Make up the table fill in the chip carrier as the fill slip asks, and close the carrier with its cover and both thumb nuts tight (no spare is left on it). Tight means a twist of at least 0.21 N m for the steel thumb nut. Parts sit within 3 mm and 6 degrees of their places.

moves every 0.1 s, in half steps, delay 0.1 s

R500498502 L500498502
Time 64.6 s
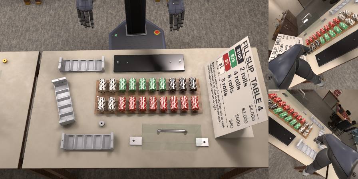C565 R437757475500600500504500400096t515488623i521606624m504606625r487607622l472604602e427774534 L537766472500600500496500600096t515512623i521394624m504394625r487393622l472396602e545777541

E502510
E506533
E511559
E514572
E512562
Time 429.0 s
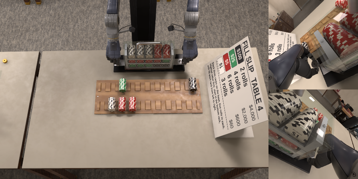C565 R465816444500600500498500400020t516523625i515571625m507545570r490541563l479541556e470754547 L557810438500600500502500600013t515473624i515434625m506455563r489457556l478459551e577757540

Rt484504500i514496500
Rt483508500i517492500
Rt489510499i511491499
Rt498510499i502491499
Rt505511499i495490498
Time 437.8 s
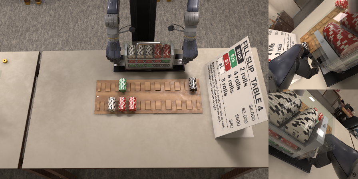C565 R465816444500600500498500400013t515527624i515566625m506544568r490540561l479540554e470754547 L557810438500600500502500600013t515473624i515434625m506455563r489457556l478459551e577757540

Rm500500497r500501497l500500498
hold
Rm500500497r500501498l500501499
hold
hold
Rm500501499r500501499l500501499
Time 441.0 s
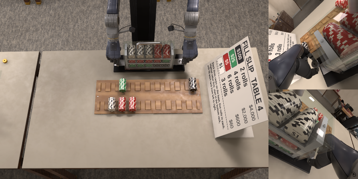C565 R465816444500600500498500400020t514522625i515572625m507542571r490541562l479540556e470754547 L557810438500600500502500600013t515473624i515434625m506455563r489457556l478459551e577757540

Rm500500502r500500502l500500502
Rm500500502r500499503
hold
Rl500500501
Rm500501501
Rl500499501
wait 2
R500500500500494500500
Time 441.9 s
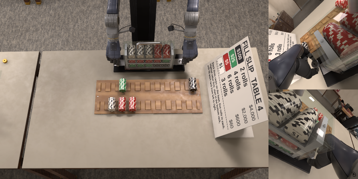C565 R465816444500600500498500400020t514522625i515572625m507543574r490540566l478539559e470754547 L557810438500600500502500600013t515473624i515434625m506455563r489457556l478459551e577757540

R500500502500482500500
R498500502500472500500
R498500500500470500500
R498500500500472500500
R498500500500472500500
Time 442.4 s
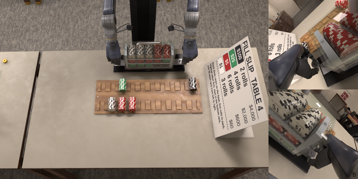C565 R465816445500600500518500402020t515522625i515572625m507543574r490540566l478539559e457758547 L557810438500600500502500600013t515473624i515434625m506455563r489457556l478459551e577757540

R500500500500470500500
R500500500500466500500
R500500500500464500500
R500500500500462500500
R500500500500462500500
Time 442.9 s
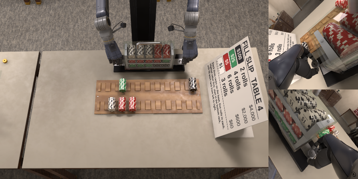C565 R465816444500600499548500412020t515522625i515572625m507543574r490540566l478539559e444762542 L557810438500600500502500600013t515473624i515434625m506455563r489457556l478459551e577757540

R500500500500460500500
R498500500502454500500
R498500500502448500500
R500500500500450500500
R502498500500470498500
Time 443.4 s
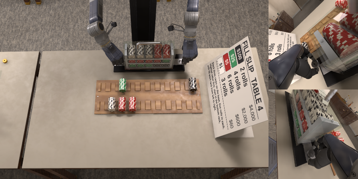C565 R465816444500600500580500440020t515522625i515571625m507543574r490540566l478539559e438768532 L557810438500600500502500600013t515473624i515434625m506455563r489457556l478459551e577757540

R504498502500488500500
R502500502500502502500i501501500
Ri501502500
hold
hold
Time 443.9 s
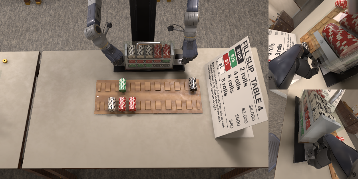C565 R465816444500600500584500447020t515522625i515570625m507543574r490540566l478539559e438769531 L557810438500600500502500600013t515473624i515434625m506455563r489457556l478459551e577757540

R502500500500500500500
R502500502500502500500i500502500
R502498502500516502500i500503500
R502498502500532502500
R502500502498538500500 Lt500488497
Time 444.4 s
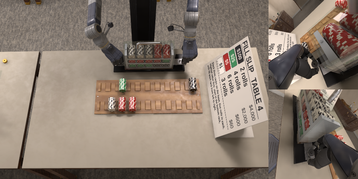C565 R465816444500600500578500437021t515522625i515572625m507544574r490540566l478539559e439767534 L557810438500600500502500600013t515473624i515434625m506455563r489457556l478459551e577757540

R502500500498540500500
R500500500500540500500i500499500
R498500500500536500500i500498500
R500498500500520500500
R500498500500506500500
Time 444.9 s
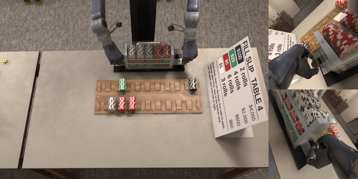C565 R465816444500600499554499416020t515522625i515572625m507544574r490540566l478539559e443763541 L557810438500600500502500600013t514473624i515434625m506455563r489457556l478459551e577757540

hold
hold
Rt501505500i500496500
Rt501506500
Rt500506500i499496500
Rt500500499i500496500
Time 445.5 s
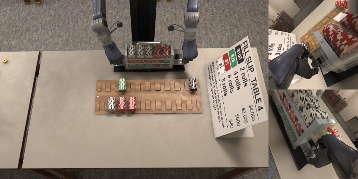C565 R465816444500600500554499416015t515526625i515568625m507544574r490540566l478539559e443763541 L557810438500600500502500600013t514473624i515434625m506455563r489457556l478459551e577757540

Ri500495500
Rt500502499i500499500
Rt501508499i501495499m499500499
Rt501513498i501491497m500500497r500500497l501501498
Rt501516496i502488496
Rm500500497r500500497l501501497
Rm500500497r500500497
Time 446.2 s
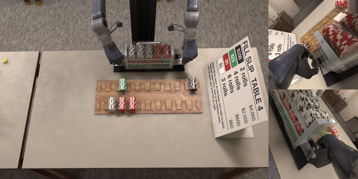C565 R465816444500600500554499416013t515527624i516566625m507544571r490540563l479540557e443763541 L557810438500600500502500600013t514473624i515434625m506455563r489457556l478459551e577757540

Rt501514497m500500497l500500498 Lt502487497
Rm500500497r500500497l500500498
hold
Rm500500497r500501497l500501498
hold
Rm500500497r500501498l500501498
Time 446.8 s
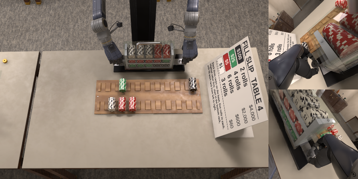C565 R465816444500600500554499416013t515527624i516566625m507544566r490541558l479541553e443763541 L557810438500600500502500600013t515473624i515434625m506455563r489457556l478459551e577757540

hold
Rm500501498r500501498l500501498
hold
hold
Rm500501499r499501499
hold
R500500500
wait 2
R500500500500506500500
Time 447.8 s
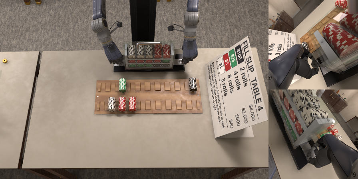C565 R465816444500600500554499416014t515527624i516566625m507546563r490542556l478542551e443763541 L557810438500600500502500600013t515473624i515434625m506455563r489457556l478459551e577757540

R500500500500514500500
R500500502500520500500
R500500502500522500500
R500500500500520500500
R500500500500520500500
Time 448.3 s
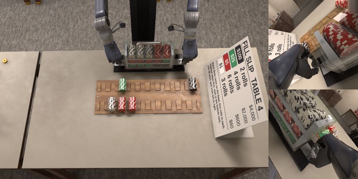C565 R465816444500600500539500408013t512527624i516566625m507546563r490542556l478542551e447761544 L557810438500600500502500600013t515473624i515434625m506455563r489457556l478459551e577757540

R498500500498516500500t505514497i501488497r500501500
R498500500
R498500500500502500500
R500500500500500500500t508514497
hold
hold
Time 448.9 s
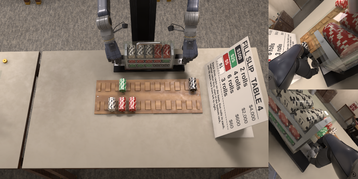C565 R465816444500600499533499406013t512527624i516566625m507546563r490543556l478542551e450760545 L557810438500600500502500600013t515473624i515434625m506455563r489457556l478459551e577757540

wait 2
R500500500500500500500t505509498i500493498
Rt501501500i500499500
Rt500499500i500501500
Rt500498500i500503500
Rt500497500i500504500
Rt500497500
Ri500501500
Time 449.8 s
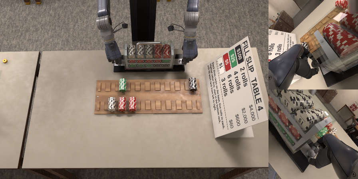C565 R465816444500600499533499406019t511524625i516570625m507546563r490543556l478542551e450760545 L557810438500600500502500600013t515473624i515434625m506455563r489457556l478459551e577757540

Rt502498500m500499505r500498504l501498502
Rt503499500i499500500m500498507r500499503l500499503
Ri499501500m500498507r500498507l501498506
Rt502500500m500500506r500500504l500500504
Rm500500502r500500504l500500502
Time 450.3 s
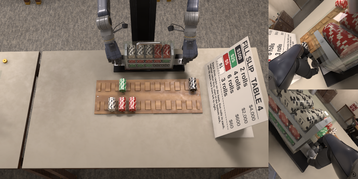C565 R465816444500600499533499406020t514522625i515571625m507543571r490541562l479540556e450760545 L557810438500600500502500600013t515473624i515434625m506455563r489457556l478459551e577757540

Rm500500502r500500502l500500502
Rm500500502r500500502
hold
Rr500500501l500500501
Rr500499501
hold
Rm500500501r500499501
Rl501499501
hold
R500500500500498500500
R500500502500496500500
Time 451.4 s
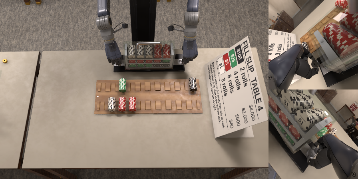C565 R465816444500600499533499406021t515522625i515571625m507544574r490540566l479539560e449760545 L557810438500600500502500600013t515473624i515434625m506455563r489457556l478459551e577757540

hold
R500500500
hold
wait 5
Rt500506500i500495500
Lt503487497
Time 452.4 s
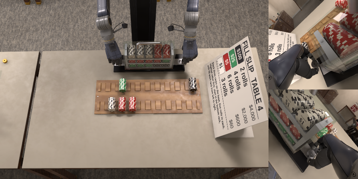C565 R465816444500600499535499406019t515523625i515571625m507544574r490540566l479539560e449760545 L557810438500600500502500600013t515473624i515434625m506455563r489457556l478459551e577757540

Ri500495500
Rt500500499i500495500
Rt500504499i500497499
Rt501509498i501493498m500500498r500500498l500500498
Rt502514497i502489497m500500497r500500497l500500497
Rt502515497i502488497l501500497 Lt500488497
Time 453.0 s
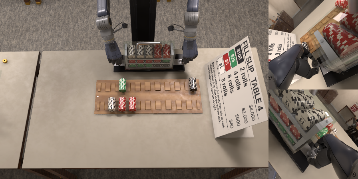C565 R465816444500600499535499406014t515526624i515566625m507544573r490540565l479539559e449760545 L557810438500600500502500600013t517473624i515434625m506455563r489457556l478459551e577757540

Rm500500497r500500497l501500497
R502498500m500500497r500500497
Rm500500497l500500498
Rm500500497r500500497l500500498
hold
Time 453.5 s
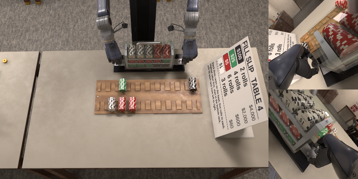C565 R465816444500600499535499406013t515527625i516566625m507544568r490540560l479539554e449760545 L557810438500600500502500600013t516473624i515434625m506455563r489457556l478459551e577757540

R500500500m500500497r500501497l500501498
hold
Rm500500497r500501498l500501498
hold
hold
Rm500501498r499501499l500501499
hold
hold
Rr500502499l500501500
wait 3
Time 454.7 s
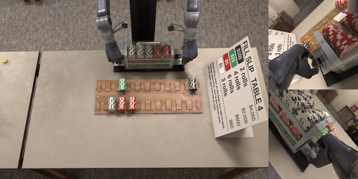C565 R465816444500600499535499406016t514525625i515567625m507545562r490543556l478542551e449760545 L557810438500600500502500600013t516473624i515434625m506455563r489457556l478459551e577757540

hold
Rt501508498i501493498
Rt500501500i500499500
Rt500499500i500501500
Rt500498500i500503500
Rt500497500i500504500
Rt500497500
hold
Rm500499505r500499502l500500502
Rt501500500m500498507r500498506l501498505
Rm499499509r500499504l501497505
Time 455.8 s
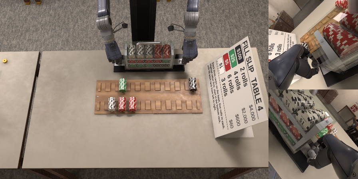C565 R465816444500600499535499406021t514522625i515571625m507544565r490542557l478542552e449760545 L557810438500600500502500600013t516473624i515434625m506455563r489457556l478459551e577757540

Rm499500506r500497504l501498505
Rm500501505r500498504l500500503
Rm500500502l500500503 Lt499488497i502514496
Rm500500502
Rr500501502
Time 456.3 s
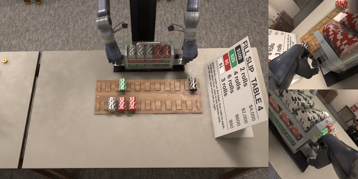C565 R465816444500600499535499406020t515522625i515571625m506543573r490539564l478539558e449760545 L557810438500600500502500600013t515473624i515434625m506455563r489457556l478459551e577757540

hold
Lt502488497
Rl500500501
hold
hold
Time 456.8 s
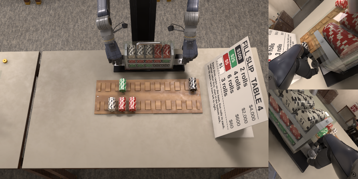C565 R465816444500600499535499406020t515522625i516571625m506543574r490540566l478539559e449760545 L557810438500600500502500600013t514473624i515434625m506455563r489457556l478459551e577757540

R500500500500494500500
R498500500500478500500
R498500502500466500500
R500500500500462500500
R500500500500462500500
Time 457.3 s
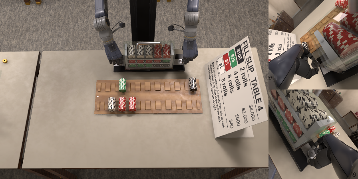C565 R465816445500600499551499414020t515522625i516571625m506543574r490540566l478539560e442762542 L557810438500600500502500600013t514473624i515434625m506455563r489457556l478459551e577757540

R500500500500460500500
R500500500500466500500
R502498500500482500500
hold
hold
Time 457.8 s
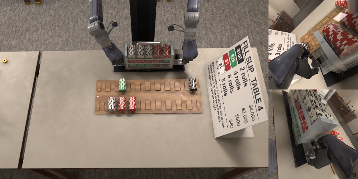C565 R465816444500600499572499431020t515522625i515571625m506543574r490540566l478539560e438765537 L557810438500600500502500600013t514473624i515434625m506455563r489457556l478459551e577757540

hold
Ri499501500 Lt503487497
hold
hold
Rt500506500i500495500
hold
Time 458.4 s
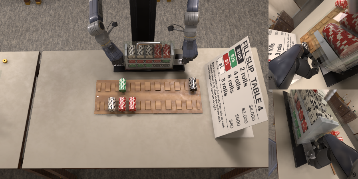C565 R465816444500600499572499431020t515522625i515572625m506543574r490540566l478539560e438765537 L557810438500600500502500600013t516473624i515434625m506455563r489457556l478459551e577757540

Rt500506500i500494500
Rt500500499i500494500
R500500500t500503499i500499499
Rt501508498i501494498m500500499l501500499
Rt501513497i502490497m500500497r500500497l501500497
Rt501516496i502487496
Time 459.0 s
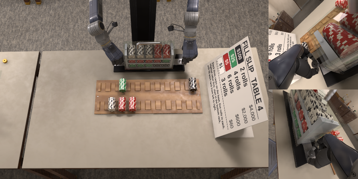C565 R465816444500600499572499431014t515525624i515566625m506543573r490540565l479539559e438765537 L557810438500600500502500600013t516473624i515434625m506455563r489457556l478459551e577757540

Ri502487497m500500497r500500497
Rt501512498i501490498m500500497r500500497l501500498
Rt500508499i500494499m500500497l500500498
Rt500507499i500495499m500500497r500500497l500500498
Rm500500497r500501498l500500498 Lt500487497
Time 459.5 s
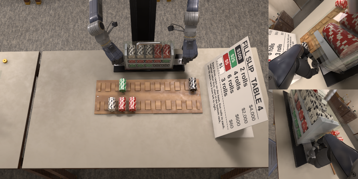C565 R465816445500600499572499431014t515525625i515566625m506543568r490540561l479539555e438765537 L557810438500600500502500600013t516473624i515434625m506455563r489457556l478459551e577757540

Rl500501498
Rm500501498
hold
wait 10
R500500500500502500500
R500500500500510500500
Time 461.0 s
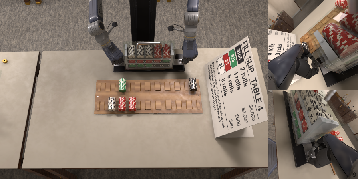C565 R465816445500600499572499431015t515525625i515566625m506544565r490541559l479540553e438765537 L557810438500600500502500600014t515473624i515434625m506455563r489457556l478459551e577757540

R500500500500516500500
R500500500500520500500
R498500500500520500500 Lt503487497
R498500500500520500500
R500500500500520500500
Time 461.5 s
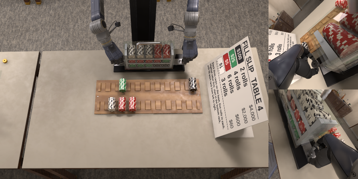C565 R465816444500600499560499420015t514526625i515566625m506544565r490541559l479540553e440763541 L557810438500600500502500600014t515473624i515434625m506455563r489457556l478459551e577757540

R500500500500520500500t503508498i501494498r500501499
R500500500500520500500
R500500500500522500500
R500500500500522500500t504509498i500493498l500501499
R500500502500520500500t504511498i500492498m500500499r499501499
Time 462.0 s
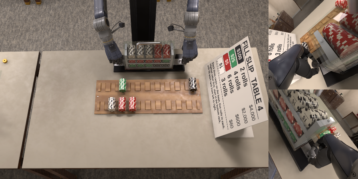C565 R465816444500600500543500410014t513526624i516566625m506544565r490542558l479540553e446761544 L557810438500600500502500600014t516473624i515434625m506455563r489457556l478459551e577757540

R500500502500518500500t505512498i501490498m500500498r499501498l500501498 Lt500487497
R500500500500514500500t505513497i501489497
R500500500500510500500t506514497i502487497
R500500500500498500500i501488497m500501499r500501499
hold
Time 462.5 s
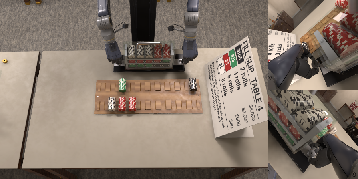C565 R465816444500600500532500405013t512527624i516565625m506544564r490543557l478542551e449760545 L557810438500600500502500600014t515473624i515434625m506455563r489457556l478459551e577757540

Rt507514497
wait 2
Rt505510498i501492498
Rt501503500i500498500
Rt500499500i500501500
Rt500498500i500502500
Rt501497500i500503500
Rt501496500i500504500
Ri500503500
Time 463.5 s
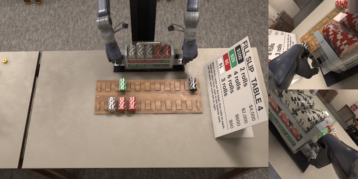C565 R465816444500600500534500406018t512523625i515568625m506545563r490543556l478542551e448760545 L557810438500600500502500600014t515473624i515434625m506455563r489457556l478459551e577757540

Rt501498500m500499505r500498503l501498502
Rt502500500m500498507r500499503l501498505
Ri500501500m500498507r500498506l500499504
Rm500500506r500499503l500499503
Rt501501500m500500505r500500502
